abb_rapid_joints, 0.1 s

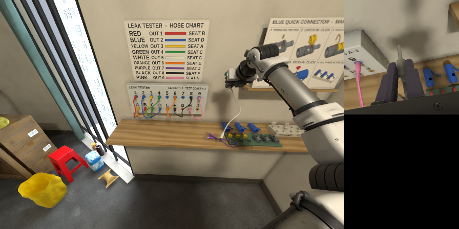R joints 79 107 -65 81 -87 70 14, 818 -333 1173, 74 -8 -67, -10 -99 0, 13. Torso joints 553. Base. Camera 259 -5 1365, 84 -5 -54, -6 -100 0
MoveAbsJ [79.4,106.9,-64.6,80.5,-87.1,70.0,13.6], vmax, fine, tool0;
g_MoveTo 12.6;
Set_torso [552.6];
Set_base [0.0,0.0,0.0];

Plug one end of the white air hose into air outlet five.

g_MoveTo 0.0;
Set_base [0.3,0.0,0.0];
